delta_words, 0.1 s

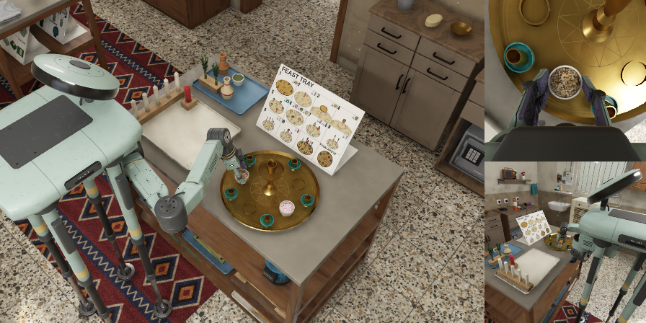R 4 1535 1183, 34 94 4, 12 0 -99, 56. Base. Camera 2377, 0 78 63, 100 -1 0

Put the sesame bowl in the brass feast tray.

R up 1 open 14 B500500500
